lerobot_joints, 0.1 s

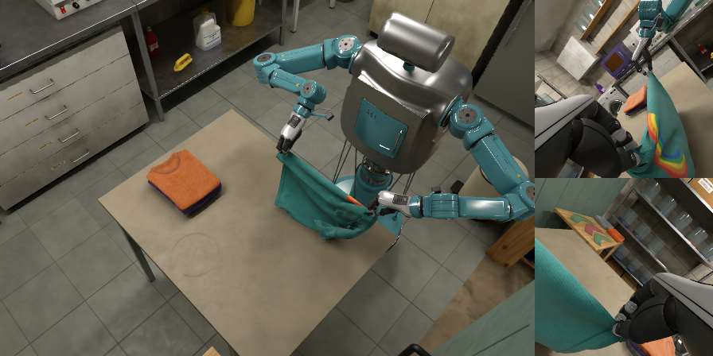R joints 73 48 -61 139 38 -97 71, 466 -164 218, 20 1 -98, 98 5 20, 0, tips 13 44 124, 18 56 124, 3 54 125. L joints 72 70 -55 113 114 -51 -34, 471 204 253, 15 -32 -94, -37 86 -35, 0, tips 15 -32 124, 21 -47 124, 3 -44 124. Torso joints 284. Base. Camera 1204 417 1381, -43 -39 -82, -70 72 2
{"right_j1.pos": 73.3, "right_j2.pos": 48.2, "right_j3.pos": -61.3, "right_j4.pos": 138.6, "right_j5.pos": 37.6, "right_j6.pos": -96.8, "right_j7.pos": 71.3, "right_grip.pos": 0, "right_thumb_x.pos": 13.1, "right_thumb_y.pos": 44.2, "right_thumb_z.pos": 124.1, "right_index_x.pos": 18.1, "right_index_y.pos": 55.9, "right_index_z.pos": 124.5, "right_middle_x.pos": 3.2, "right_middle_y.pos": 53.5, "right_middle_z.pos": 125.2, "left_j1.pos": 72.1, "left_j2.pos": 70.0, "left_j3.pos": -55.3, "left_j4.pos": 113.4, "left_j5.pos": 114.1, "left_j6.pos": -51.3, "left_j7.pos": -33.7, "left_grip.pos": 0, "left_thumb_x.pos": 14.6, "left_thumb_y.pos": -32.0, "left_thumb_z.pos": 123.8, "left_index_x.pos": 21.0, "left_index_y.pos": -46.8, "left_index_z.pos": 124.5, "left_middle_x.pos": 3.3, "left_middle_y.pos": -44.2, "left_middle_z.pos": 124.3, "t1.pos": 284.1, "forward.pos": 0.0, "left.pos": 0.0, "turn_left.pos": 0.0}

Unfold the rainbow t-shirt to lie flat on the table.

{"right_j1.pos": 75.9, "right_j2.pos": 48.0, "right_j3.pos": -59.2, "right_j4.pos": 135.8, "right_j5.pos": 39.5, "right_j6.pos": -95.9, "right_j7.pos": 68.5, "right_grip.pos": 0, "right_thumb_x.pos": 18.6, "right_thumb_y.pos": 74.8, "right_thumb_z.pos": 107.6, "right_index_x.pos": 19.5, "right_index_y.pos": 38.1, "right_index_z.pos": 116.5, "right_middle_x.pos": 4.7, "right_middle_y.pos": 42.6, "right_middle_z.pos": 119.7, "left_j1.pos": 75.0, "left_j2.pos": 68.5, "left_j3.pos": -54.7, "left_j4.pos": 111.6, "left_j5.pos": 111.9, "left_j6.pos": -52.3, "left_j7.pos": -29.1, "left_grip.pos": 0, "left_thumb_x.pos": 18.6, "left_thumb_y.pos": -61.7, "left_thumb_z.pos": 111.7, "left_index_x.pos": 18.5, "left_index_y.pos": -27.2, "left_index_z.pos": 114.3, "left_middle_x.pos": 5.4, "left_middle_y.pos": -36.5, "left_middle_z.pos": 119.7, "t1.pos": 284.1, "forward.pos": 0.0, "left.pos": -0.3, "turn_left.pos": 0.0}
